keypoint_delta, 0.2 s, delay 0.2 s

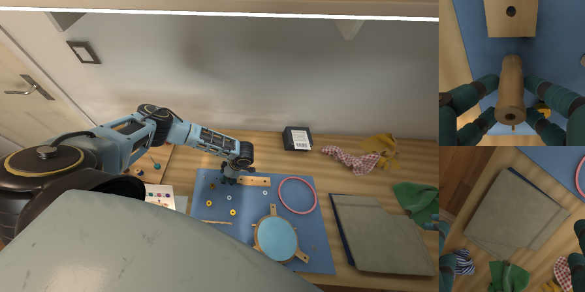R 541 429 5, 0 100 1, -52 -1 85, 112, tips 19 -66 131, 19 66 131, -19 66 131, -19 -66 131. L 27 710 292, -26 97 3, -10 0 -99, 20, tips 18 18 131, 19 -19 131, -19 -19 131, -19 19 131. Base. Head 29 57. Camera 761, 0 84 54, 100 0 0

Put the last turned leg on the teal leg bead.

R500500500i500500500m500500500r500500500 L500500500499500496500500505t500499500i500499500m500506500r500494500 B500500500 E500499
